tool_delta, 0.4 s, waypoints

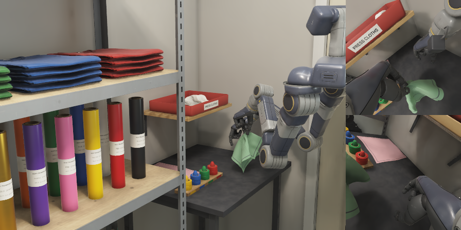R 319 629 2082, -5 99 -15, -99 -3 16, 32, tips 15 14 124, 15 79 126, 6 43 74, -10 40 66, -21 39 59. L 326 528 1932, 7 99 8, 73 0 -68, 0, tips 16 -35 125, 17 -49 125, 6 -45 62, -10 -43 56, -22 -42 51. Base. Camera 1490, 0 22 97, 100 2 0

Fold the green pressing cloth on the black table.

R485514517504488476500t499500501i500500500m500500500r500500499l500500500 L528507501500500500500t504463481i507533478m500501501r500500500l500500500 B500500500
